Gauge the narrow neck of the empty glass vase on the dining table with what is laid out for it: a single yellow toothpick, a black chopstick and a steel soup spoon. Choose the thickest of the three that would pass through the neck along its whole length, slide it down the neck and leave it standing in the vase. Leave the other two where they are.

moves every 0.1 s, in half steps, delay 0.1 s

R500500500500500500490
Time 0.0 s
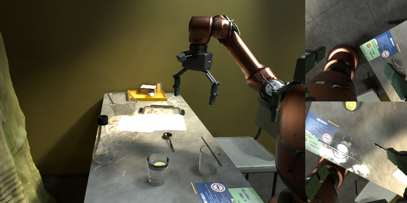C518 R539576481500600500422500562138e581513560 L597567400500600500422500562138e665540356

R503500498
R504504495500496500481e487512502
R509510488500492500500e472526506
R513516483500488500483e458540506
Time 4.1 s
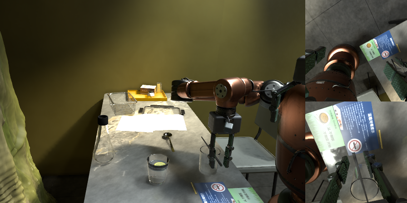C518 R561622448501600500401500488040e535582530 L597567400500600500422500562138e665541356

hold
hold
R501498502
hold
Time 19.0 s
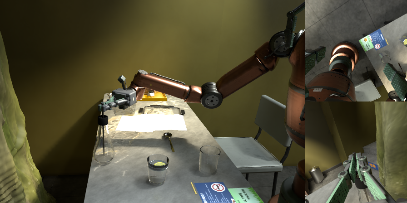C518 R452589488455502411411500545005e572589543 L597517400500600500422500562138e672490368

R502504499
R502504499
R500504500
hold
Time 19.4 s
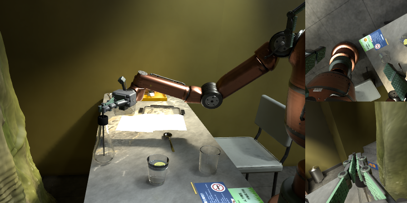C518 R452590488455502411411500545005e572590543 L597517400500600500422500562138e672490368

R503504500
R503504500
R502506499
R500504500
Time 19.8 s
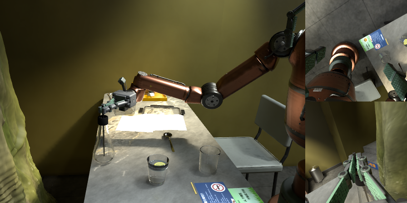C518 R452591488455502411411500545005e572590543 L597517400500600500422500562138e672490368

R500504500
hold
R500504500
R500504500
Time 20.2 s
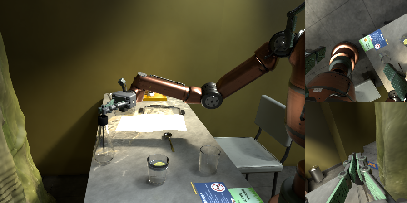C518 R452592488455502411411500545005e572590542 L597517400500600500422500562138e672490368

R500506500
hold
R503504500
R502504499
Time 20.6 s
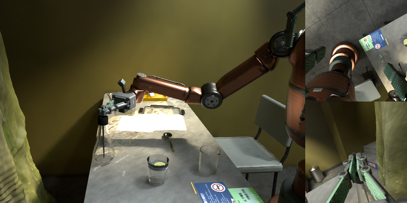C518 R452593488455502411411500545005e571590542 L597517400500600500422500562138e672490368

R502506499
R500498500
hold
hold
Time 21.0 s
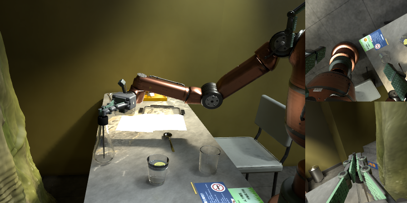C518 R452593488455502411411500545005e571590542 L597517400500600500422500562138e672490368

hold
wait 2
R502500499500500500514
R502500499500500500508
hold
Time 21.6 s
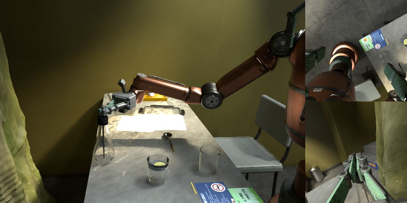C518 R452593488455502411411500545006e572590542 L597517400500600500422500562138e672490368

hold
R500498500500500500514
hold
hold
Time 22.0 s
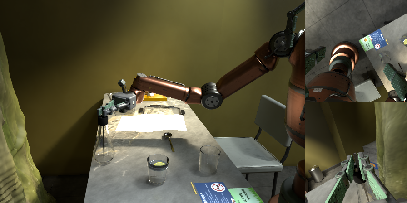C518 R452593488455502411411500545017e571590542 L597517400500600500422500562138e672490368

hold
R503498500500500500515
hold
hold
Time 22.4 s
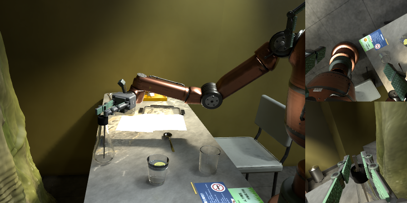C518 R452593488455502411411500545035e572590542 L597517400500600500422500562138e672490368

hold
R500500500500500500515
hold
hold
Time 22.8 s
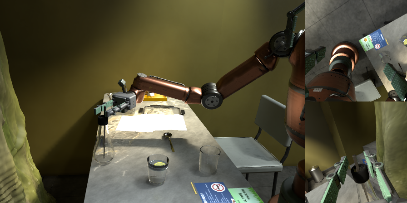C518 R452593488455502411411500545050e572590542 L597517400500600500422500562138e672490368

hold
R502498499500500500514
R504496502
R505494506500500500521
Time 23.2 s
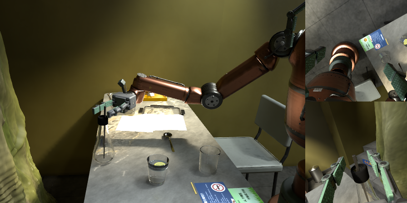C518 R452593488455502411411500545061e572590542 L597517400500600500422500562138e672490368

R509488513
R510482517500500500516
R515478524
R517474530500500500519
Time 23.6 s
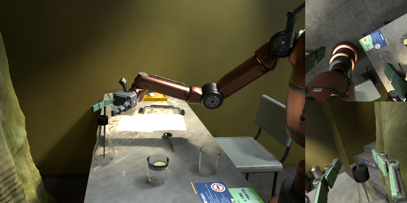C518 R453591490455502411411500545089e573590545 L597517400500600500422500562138e672490368

R519472536
R520470537500500500518
R521470539
R521466539498500501518
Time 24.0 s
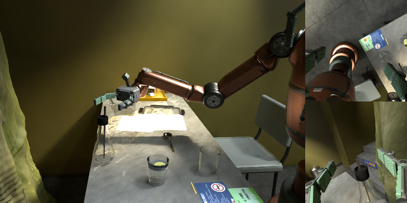C518 R456587495455502411411500545109e576591549 L597517400500600500422500562138e672490368

R521466542
R520468540498498501518
R518470539
R518472534
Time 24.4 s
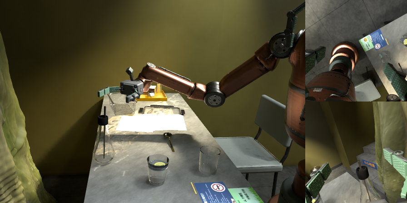C518 R460581504455502411411500545134e579590555 L597517400500600500422500562138e672490368

R515474531500500500500
R515478527
R510484520
R507488512
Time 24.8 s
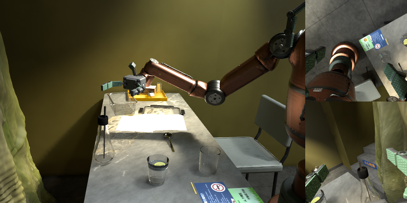C518 R463577509455502411411500545138e581590558 L597517400500600500422500562138e672490368

R502492506
hold
hold
hold
